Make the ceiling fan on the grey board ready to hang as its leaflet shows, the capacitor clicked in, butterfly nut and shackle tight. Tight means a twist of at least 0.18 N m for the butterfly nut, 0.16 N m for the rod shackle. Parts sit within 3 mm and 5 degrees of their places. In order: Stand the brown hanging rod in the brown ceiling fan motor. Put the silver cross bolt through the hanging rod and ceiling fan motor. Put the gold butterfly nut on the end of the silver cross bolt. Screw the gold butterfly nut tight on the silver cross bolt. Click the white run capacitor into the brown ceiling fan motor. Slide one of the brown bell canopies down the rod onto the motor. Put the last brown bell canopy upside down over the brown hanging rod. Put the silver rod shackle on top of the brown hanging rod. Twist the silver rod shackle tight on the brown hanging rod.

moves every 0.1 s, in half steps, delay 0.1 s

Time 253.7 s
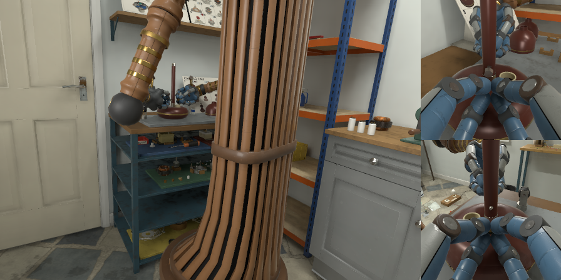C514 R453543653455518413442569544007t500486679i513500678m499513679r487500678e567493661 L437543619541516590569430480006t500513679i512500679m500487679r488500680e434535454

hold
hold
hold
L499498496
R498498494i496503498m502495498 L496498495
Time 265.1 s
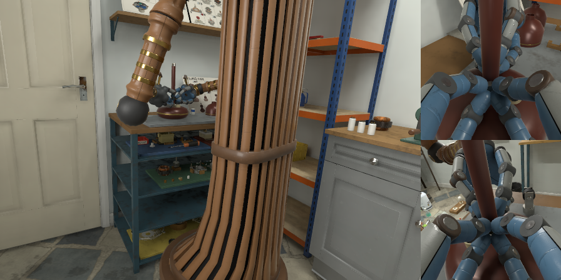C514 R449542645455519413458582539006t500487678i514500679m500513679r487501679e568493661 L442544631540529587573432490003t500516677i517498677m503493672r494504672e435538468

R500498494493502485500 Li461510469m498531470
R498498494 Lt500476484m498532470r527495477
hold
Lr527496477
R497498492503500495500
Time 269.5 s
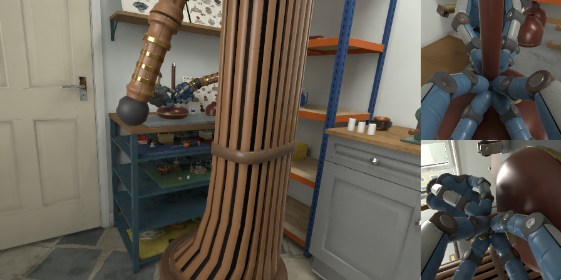C514 R448542645461532414583553482010t500484678i516497679m500514678r484503679e565480668 L442544631539529587573432490004t500517678i517500677m503494672r494504672e435538468

R501498496485520450500t500501500i501504500
R499498496494508481500i501505500
Ri500505500r499493500e489494504
Rr499492501 Li464513472
Ri499504500r499492501
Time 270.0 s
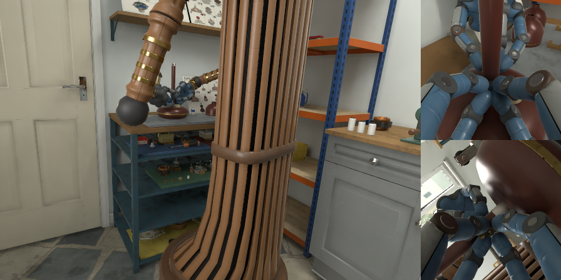C514 R448542645461536415592517465011t500484679i517499679m500515678r485504678e564472672 L442544631540529587573432490004t500517678i517500677m503494672r494504672e435538468

R499498496502500499500i499504500r499492501
R501494502r499492501
R504490511504500499500i498503499r498492501
R507490515
R508490512503500503500i497501499
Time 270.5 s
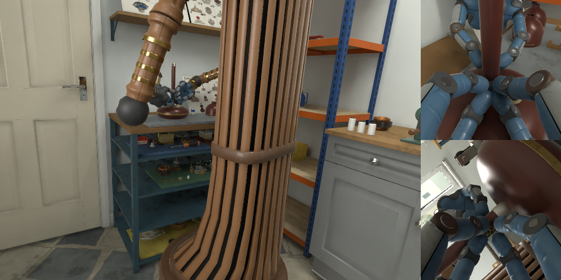C514 R448541647462537415592517465011t500484679i518502680m500515678r483497680e564470672 L442544631540529587573432490004t500517678i517500677m503494672r494505672e435538468

R506494506515486533500i499498500r501499499 Lt500477486i465514473
R504496501531468568500i501497500r501504499
R501500497539462586500t500499500m500501501r500505500e505554477
R499500496541460590500r500505500 L501498497
R501500496541460590500e499548477 Lt500478486i466514474m497531470r526495479
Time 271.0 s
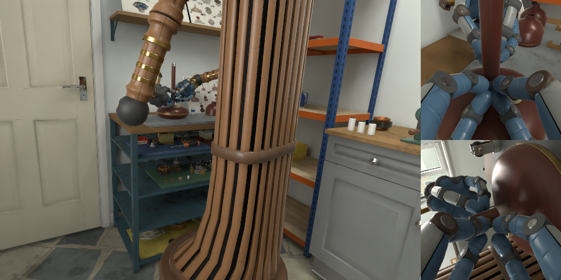C514 R450540649461538416580559490011t500484678i516500679m500515678r483497679e567477669 L442544631539529587573432490004t500517678i517500677m503494672r494505672e435538468

R501500496540460588500
R501500496539462586500
R499500496539462586500e492542477 Lt500477485i466514475m497530470
R499498496539462586500m500501500
R499498498539460586500e487534481
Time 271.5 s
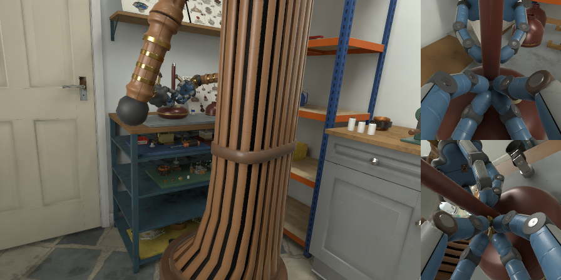C514 R450540649461537416504592539012t500483678i517500679m500516679r483500679e568490662 L442544631539529587573432490004t500517678i517500677m503494672r494505672e435538468

R501498496539462584500
R501496496538462582500e488528483
R501496496536462583500
R501498496536462583500i499497500e484524484 Lt500477486i466516475m497532469r526493479
R500498494538464582500i499496500
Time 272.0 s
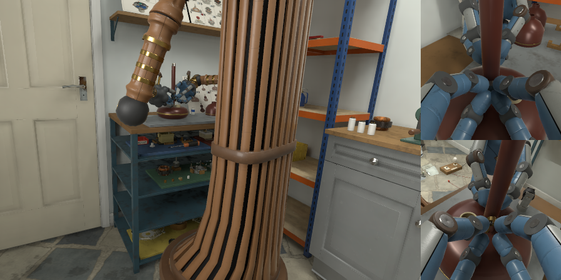C514 R450540649462537415426543552013t500483678i517503679m500517679r483500679e567499656 L442544631540529587573432490004t500517678i517500677m503494672r494504672e435538468

R501496496538464582500e487520485
R501498496538462582500i500495500 Lt500478487i466515475
R501498496538462582500
R499498496538464582500 Lt500478487i467514476m496531470r525493479
R499500496537464580500i500501500
